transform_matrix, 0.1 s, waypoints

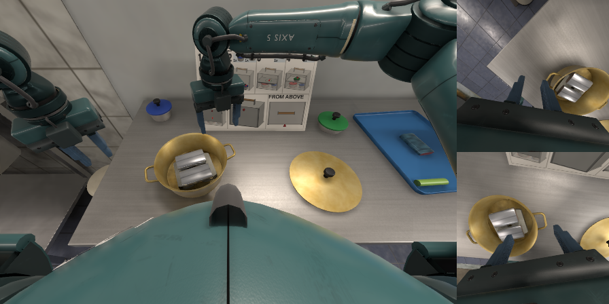R 438 24 169, 0 0 -100, 34 -94 0, 81. L 329 300 173, 0 0 -100, 59 -81 0, 34. Base. Head 0 52. Camera 104 0 473, 62 0 -79, 0 -100 0
right matrix: 0.940 0.341 -0.001 0.438 0.341 -0.940 0.003 0.024 0.000 -0.003 -1.000 0.169; gripper: 0.081
left matrix: 0.807 0.590 0.001 0.329 0.590 -0.807 -0.002 0.300 0.000 0.003 -1.000 0.173; gripper: 0.034
base: 0.000 0.000 0.000
head: -0.001 0.907

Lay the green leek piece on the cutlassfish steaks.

right matrix: 0.931 0.365 -0.002 0.442 0.365 -0.931 0.000 -0.002 -0.002 -0.001 -1.000 0.173; gripper: 0.080
left matrix: 0.811 0.584 0.000 0.330 0.584 -0.811 -0.001 0.296 0.000 0.001 -1.000 0.173
head: -0.008 0.901
